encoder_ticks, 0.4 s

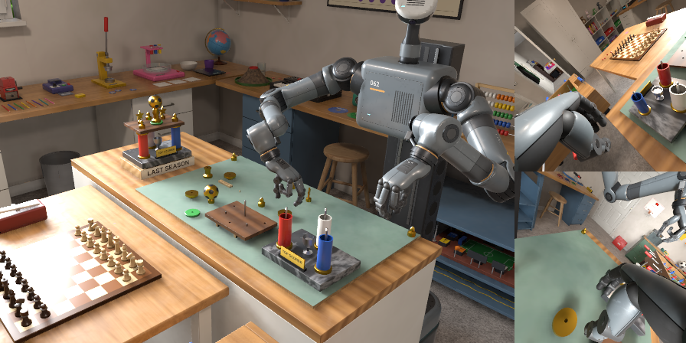R joints 40 54 -45 107 95 -69 -52, 503 -98 101, 1 3 -100, -16 99 2, 60, tips 16 9 124, 27 84 125, 6 85 124, -13 40 67. L joints 22 47 -1 116 50 -89 13, 580 312 251, 0 0 -100, -97 26 0, 20, tips 17 -29 123, 25 -65 125, 6 -65 124, -13 -40 67. Torso joints 635. Base. Camera 1521 832 799, -63 -66 -40, -73 68 2
2508,2660,1538,3270,3133,1259,1457,60,16,9,124,27,84,125,6,85,124,-13,40,67,2297,2588,2036,3367,2622,1031,2196,20,17,-29,123,25,-65,125,6,-65,124,-13,-40,67,635,0,0,2048

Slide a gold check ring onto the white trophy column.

2464,2683,1538,3251,3164,1231,1331,60,16,8,124,27,85,125,6,85,124,-13,40,67,2297,2588,2036,3367,2622,1031,2196,20,17,-28,124,25,-65,125,6,-64,124,-13,-40,67,635,0,0,2048
